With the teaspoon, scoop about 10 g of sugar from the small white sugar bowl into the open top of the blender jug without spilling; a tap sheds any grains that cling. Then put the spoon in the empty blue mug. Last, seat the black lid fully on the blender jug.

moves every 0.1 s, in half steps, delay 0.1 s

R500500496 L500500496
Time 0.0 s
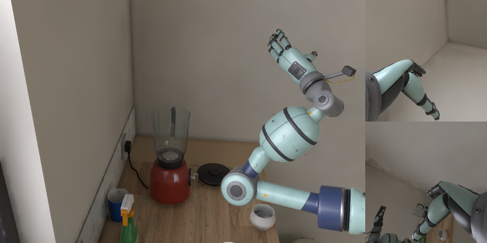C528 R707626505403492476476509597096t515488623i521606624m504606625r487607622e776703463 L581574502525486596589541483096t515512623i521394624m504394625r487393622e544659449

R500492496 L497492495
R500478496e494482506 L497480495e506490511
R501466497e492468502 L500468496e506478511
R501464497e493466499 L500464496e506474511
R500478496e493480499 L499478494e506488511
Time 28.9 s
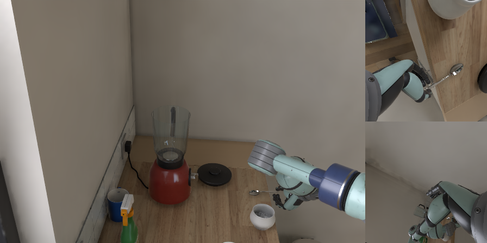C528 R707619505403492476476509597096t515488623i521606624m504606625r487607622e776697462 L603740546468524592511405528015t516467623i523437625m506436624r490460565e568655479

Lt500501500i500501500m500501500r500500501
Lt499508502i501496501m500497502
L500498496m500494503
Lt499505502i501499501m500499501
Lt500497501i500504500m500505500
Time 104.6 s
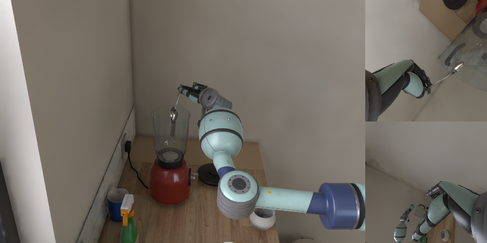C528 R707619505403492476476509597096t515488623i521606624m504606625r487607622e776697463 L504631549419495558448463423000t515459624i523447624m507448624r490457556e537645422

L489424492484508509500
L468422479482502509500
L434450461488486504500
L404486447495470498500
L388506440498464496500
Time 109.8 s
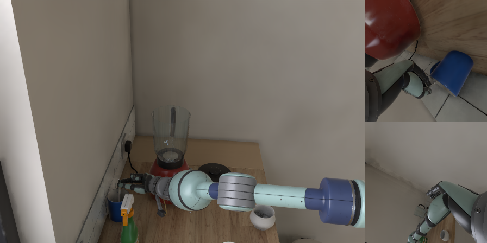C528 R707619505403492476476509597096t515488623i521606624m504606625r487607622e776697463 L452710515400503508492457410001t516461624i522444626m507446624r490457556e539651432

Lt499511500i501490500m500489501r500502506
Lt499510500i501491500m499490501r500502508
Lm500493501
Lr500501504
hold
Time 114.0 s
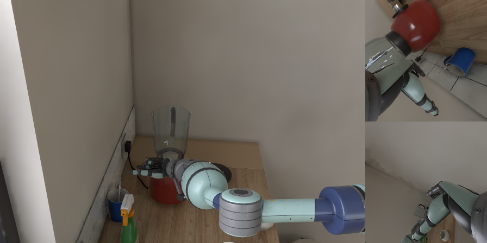C528 R707619505403492476476509597096t515488623i521606624m504606625r487607622e776697463 L469688507401507507490457410059t515504625i515404626m506456574r490460566e537644406

L619480477511496469500t500493501i500508501r500500499e502504483
L625482483510494468500t500499500i500501500r500501500e500504496
L624488499511494465500t500499500i501500500e496504522
L621494519512494464500i500499499r500500501e492506549
L616504542511494465500
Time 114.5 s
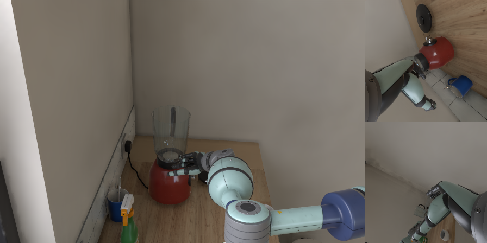C528 R707619504403492476476509597096t515488623i521606624m504606625r487607622e776697463 L501684503406535505484470406045t515495625i515412626m506456574r490460566e539644396

L607510563511494465500
L593516580511494465500
L582520590510494468500
L578524594509494470500
L574524596510496472500
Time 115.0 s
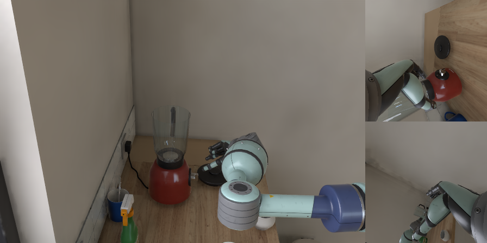C528 R707619505403492476476509597096t515488623i521606624m504606625r487607622e776697462 L529689523422563504483486403045t515494624i515412625m506456574r490460567e537645416

L568528597510496472500
L560532599510496472500
L534544597509496475500
L505558595508498477500e542514604
L483568586508498482500e547518600
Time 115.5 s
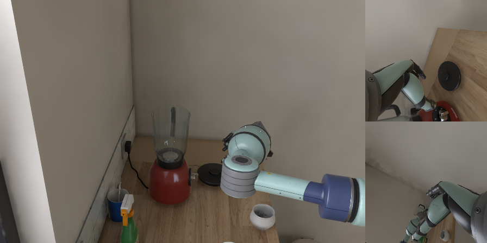C528 R707619505403492477476509597096t515488623i521606624m504606625r487607622e776697462 L546697548439579507485497401045t515494624i515412625m506456574r490460567e542646444

L472570574509498486500
L477566546506500490500
L487556518
L493534499504500498500
hold
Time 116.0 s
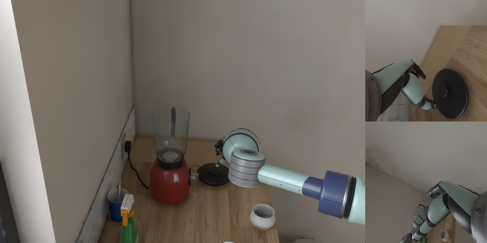C528 R707619505403492477476509597096t515488623i521606624m504606625r487607622e776697463 L542718569451586510488504401045t515494624i515412625m506456574r490460567e549651459

L497498495
hold
L500500496
L500514496
L497532495
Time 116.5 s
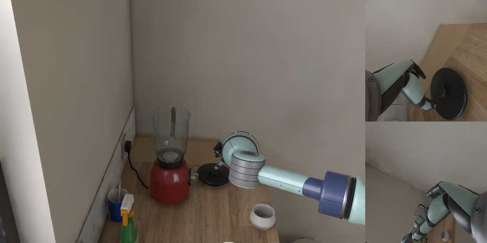C528 R707619505403492476476509597096t515488623i521606624m504606625r487607622e776697463 L542720568451587511488505401045t515494624i515412625m506456574r490460567e549652459

L497540495
L498538496
L500524496
L502508495
hold
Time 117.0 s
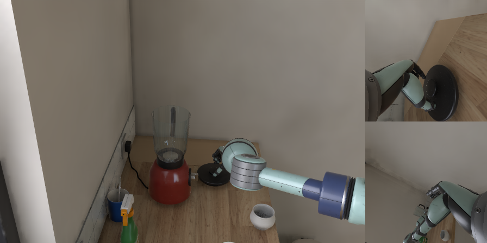C528 R707619505403492476476509597096t515488623i521606624m504606625r487607622e776697463 L541729568451586510488505401045t515494624i515412625m506456574r490460567e551655460

hold
L500498496
L500502496
L500508496
L502510495
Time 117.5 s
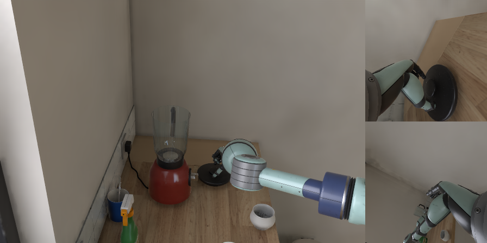C528 R707619505403492476476509597096t515488623i521606624m504606625r487607622e776697463 L541729568451586511488505401045t515494624i515412625m506456574r490460567e551655461

L502510495
L502510495
L502510495
L501512493
R498500496 L500498496t503500500
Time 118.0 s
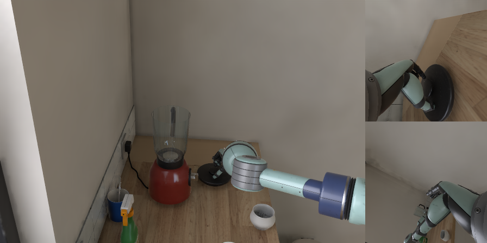C528 R707619504403492476476509597096t515488623i521606624m504606625r487607622e776697463 L542731568451586511488505401045t512495624i515412625m506456574r490460567e552657461

hold
R497498499 Lt503500500
hold
hold
hold
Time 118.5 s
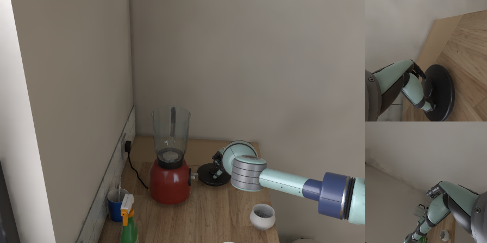C528 R707619505403492476476509597096t515488623i521606624m504606625r487607622e776697463 L542731569451586510488505401045t514495624i515412625m506456574r490460567e552656461

L497498495
L497496495
L497496495500500500500
hold
hold
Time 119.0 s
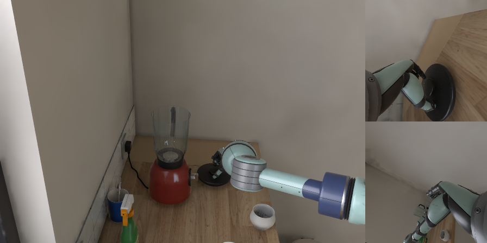C528 R707619505403492476476509597096t515488623i521606624m504606625r487607622e776697463 L541731568451586510488505401045t516494624i515412625m506456574r490460567e551656461

Lt499500500
Lt499498500i500503500
Lt499495500i500506500
Lt500495500i500506500
Lt500495500i500506500
Lt500495500i500506500
hold
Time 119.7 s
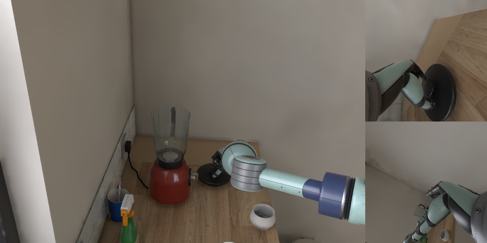C528 R707619505403492476476509597096t515488623i521606624m504606625r487607622e776697463 L541731568451586510488505401037t515490624i515418625m506456574r490460567e551656461

Lt500496500i500505500
Lt500497500i500500501
Li501504500r500500499
Lt501490499i501512498m500500498r500500497
Lt502483498i502520496m500500497
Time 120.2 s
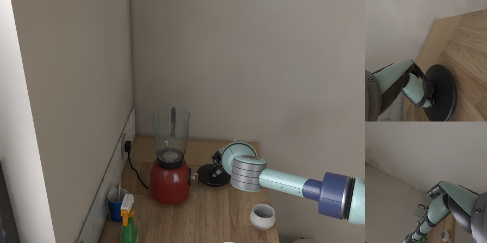C528 R707619505403492476476509597096t515488623i521606624m504606625r487607622e776697463 L541731568451586510488505401032t515486624i515422626m506456574r490460566e551656461

Lt502481497i502519496r500500497
Lt502478496i502520496m500500497r500500497
Li502520496m500500497r500500497
Lm500500497r500500497
Lm501500497r500500497
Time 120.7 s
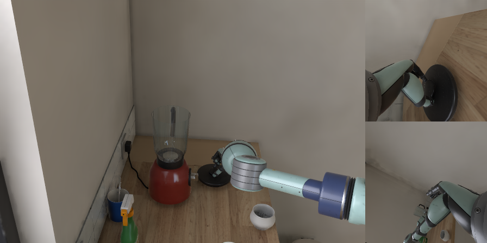C528 R707619505403492476476509597096t515488623i521606624m504606625r487607622e776697463 L541731568451586510488505401029t515485624i515424625m506456569r490460561e551656461

hold
L502496495m500500497r500499497
L502490495
L500482496t501480497m500500497
L503470496m500499498r500499499
L503462496
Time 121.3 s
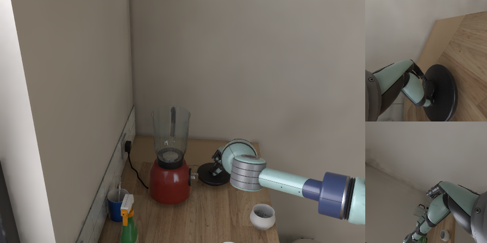C528 R707619505403492476476509597096t515488623i521606624m504606625r487607622e776697463 L541728568451586510488505401029t515485624i515424625m506456564r490459557e551656460

L500474496
Lm500499499r500499499
L502498495
hold
L503494496
